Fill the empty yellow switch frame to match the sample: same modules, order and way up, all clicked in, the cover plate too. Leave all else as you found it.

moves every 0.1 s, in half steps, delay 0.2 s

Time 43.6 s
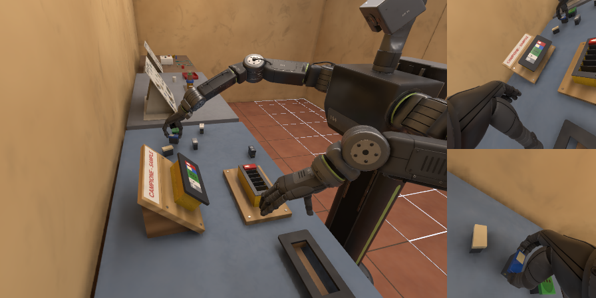C531 R447619478501600499401501515039t513514604i520565605m505565605r492534549l482533544e534551511 L536590341499600500599501485080t513510603i518411604m503410605r489410602l476412586e630544311

R554430480500494500500e520448536
R572442476500492500500r500501499l500501499e525450541
R583454472500490498500
R589464470500490498500
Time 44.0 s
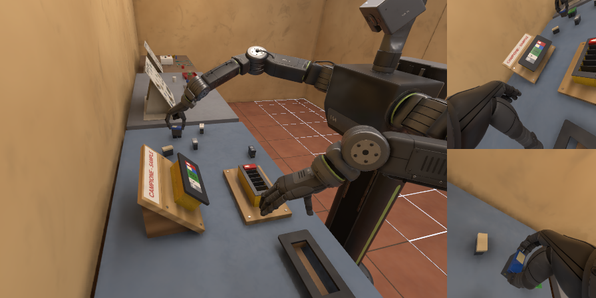C531 R453607475501600499401501513039t513514604i520565605m505565605r491534548l482534544e536543516 L536590341499600500599501485080t513510603i518411604m503410605r489410602l476412586e630544311

R588476462500490498500
R585484452500490498500
R582492444500488498500r500501500
R580494440500486498500e504484500
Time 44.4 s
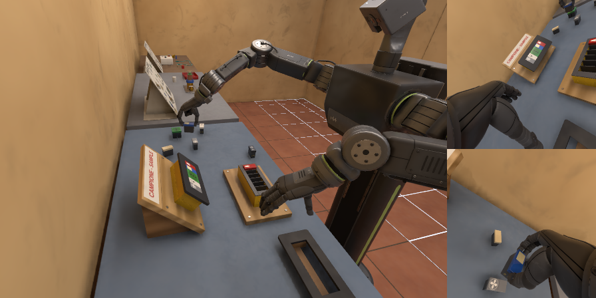C531 R468601470501600499400501507039t513514604i520565605m505565605r492535547l482535543e541537524 L536590341499600500599501485080t513510603i518411604m503410605r489410602l476412586e630544311

R575498435500486498500e499484490
R571500431500484498500e491486477
R568500426500484498500e489488473
R570498423500484498500e486490467
